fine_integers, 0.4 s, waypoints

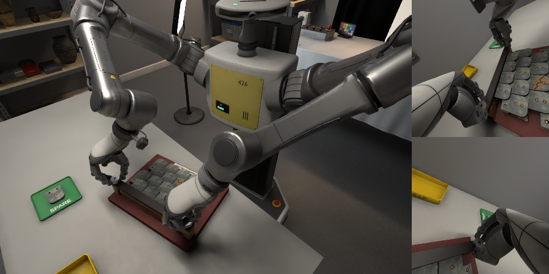R 603 -81 83, -1 -1 -100, 82 -57 0, 19, tips 16 33 134, 25 68 135, 7 68 135, -11 47 60. L 576 171 84, -1 1 -100, -82 58 2, 17, tips 16 -34 134, 26 -68 136, 6 -68 135, -11 -47 60. Base. Camera 771 408 589, -58 -50 -64, -63 78 -4
60296,-8138,8340,27789,14497,-174,1854,1572,3326,13396,2540,6790,13546,658,6810,13520,-1145,4653,6041,57560,17063,8430,14438,-27823,-213,1692,1592,-3449,13402,2576,-6760,13553,628,-6761,13504,-1070,-4711,6010,0,0,0

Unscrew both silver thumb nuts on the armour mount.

60296,-8171,8456,23905,20396,-157,320,1472,4370,13093,2431,6097,13348,662,6349,13319,-1098,4592,6049,57543,17079,8492,20375,-23878,-152,230,1491,-4544,13001,2441,-6262,13349,634,-6301,13281,-1068,-4644,6042,-10,-2,-1
